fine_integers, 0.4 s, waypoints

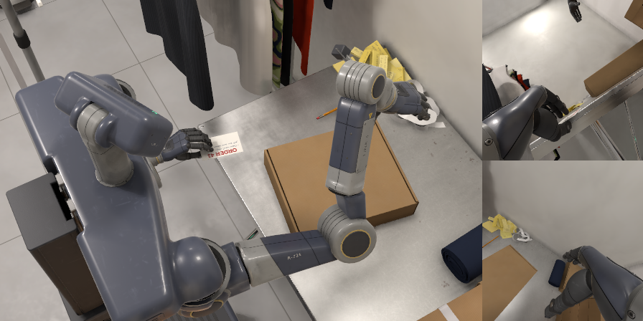R 585 -93 1313, 0 0 -100, 100 0 0, 96, tips 15 -12 123, 21 106 124, 4 106 125, -13 107 122, -28 104 102. L 346 349 758, 86 -23 -46, -44 12 -89, 13, tips 16 -30 124, 21 -58 126, 4 -59 125, -12 -59 122, -28 -61 109. Camera -24 -632 2413, 23 46 -86, 88 -47 -2
58490,-9280,131332,-22206,-22214,37,9600,1493,-1193,12310,2112,10562,12425,394,10616,12531,-1256,10666,12164,-2816,10434,10224,34553,34946,75785,-13658,17897,-10863,1295,1550,-3009,12424,2086,-5753,12575,396,-5854,12541,-1240,-5882,12179,-2786,-6066,10908

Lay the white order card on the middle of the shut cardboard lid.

58467,-9325,131341,-22208,-22216,17,9600,1493,-1193,12310,2112,10562,12425,394,10616,12531,-1256,10666,12164,-2816,10434,10224,35349,34782,83861,-13826,18074,-10639,0,1483,-3883,12427,2086,-5153,12574,395,-5035,12550,-1242,-5125,12183,-2800,-5241,10912
